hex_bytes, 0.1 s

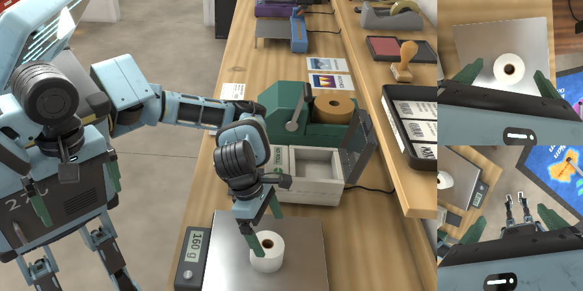R -233 466 436, 0 100 0, -79 0 -62, 110. L 107 703 554, 38 90 -19, -45 0 -89, 109. Camera 1753, -1 63 78, 100 1 0

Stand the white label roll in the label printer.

8007FF8008008007FF0007F87FF80F8008007FF028
